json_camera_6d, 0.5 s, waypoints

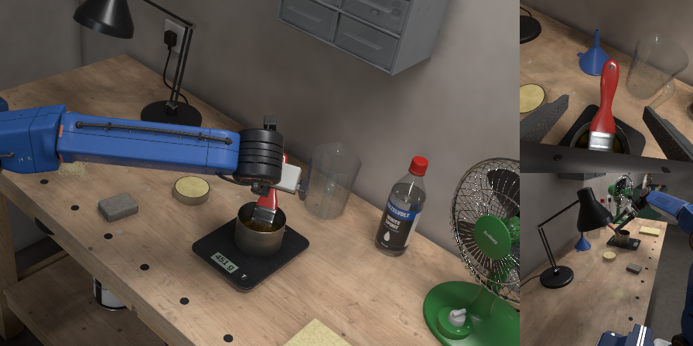R 27 26 1325, 11 19 98, 95 28 -16, 128. Camera 932, 14 -80 -59
{"arm": {"position": [0.027, 0.026, 1.325], "rotation": [0.301, -0.941, 0.154, 0.948, 0.277, -0.158], "gripper": 0.128}}

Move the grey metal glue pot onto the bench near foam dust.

{"arm": {"position": [0.007, 0.079, 1.289], "rotation": [0.316, -0.892, 0.323, 0.947, 0.279, -0.156], "gripper": 0.128}}
